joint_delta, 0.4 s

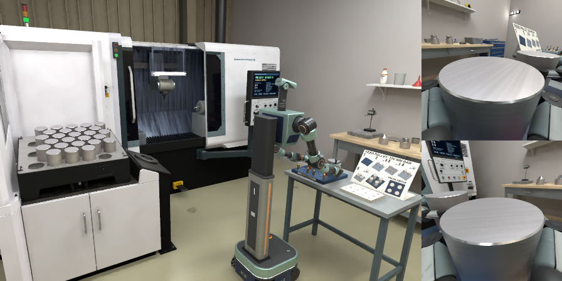R joints 21 0 50 108 -48 -27, 668 -71 117, 71 71 0, 71 -71 1, 98, tips 0 -57 145, 12 58 147, -12 57 147. L joints 22 -2 48 108 -48 -28, 670 57 116, 71 -71 0, -71 -71 0, 100, tips 0 57 145, 12 -60 146, -12 -59 147. Torso joints 811. Base. Camera -1526 -1540 926, 51 82 -25, 85 -52 2

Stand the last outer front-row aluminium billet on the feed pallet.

R458505627420522617497i500497500m500498500 L460503626417520620496t500500500i500504500m500504500 B500500500
